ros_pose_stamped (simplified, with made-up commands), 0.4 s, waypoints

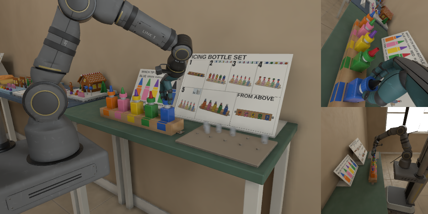R 453 -46 116, 0 -1 -100, 35 94 -1, 26, tips 12 20 104, 20 58 105, 5 58 105. Base. Camera -98 -661 329, 62 74 -28, 76 -65 -4
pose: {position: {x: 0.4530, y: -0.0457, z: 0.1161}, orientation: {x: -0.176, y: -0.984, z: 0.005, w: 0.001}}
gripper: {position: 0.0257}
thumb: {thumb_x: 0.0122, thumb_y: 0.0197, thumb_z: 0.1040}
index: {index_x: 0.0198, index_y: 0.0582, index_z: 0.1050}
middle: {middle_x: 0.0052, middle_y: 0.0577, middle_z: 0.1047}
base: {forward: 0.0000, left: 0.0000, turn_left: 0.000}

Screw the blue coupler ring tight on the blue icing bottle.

pose: {position: {x: 0.4512, y: -0.0453, z: 0.1149}, orientation: {x: -0.599, y: -0.801, z: 0.001, w: 0.001}}
gripper: {position: 0.0108}
thumb: {thumb_x: 0.0145, thumb_y: 0.0362, thumb_z: 0.0995}
index: {index_x: 0.0188, index_y: 0.0505, index_z: 0.1032}
middle: {middle_x: 0.0046, middle_y: 0.0511, middle_z: 0.1020}
base: {forward: 0.0000, left: -0.0003, turn_left: 0.000}
